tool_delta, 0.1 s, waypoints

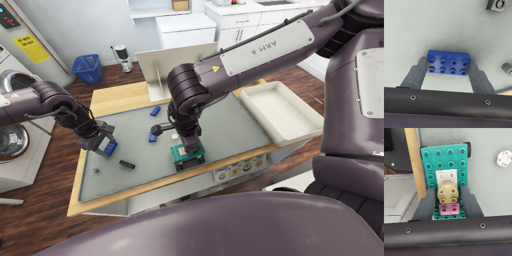R -16 437 227, 0 100 0, -35 0 94, 39. L -370 509 264, 0 100 0, -17 0 -99, 62. Base. Head -12 54. Camera 539, 0 81 59, 100 0 0

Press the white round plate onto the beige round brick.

R499501502500500500506 L500499501501500500490 B500500500 E497500
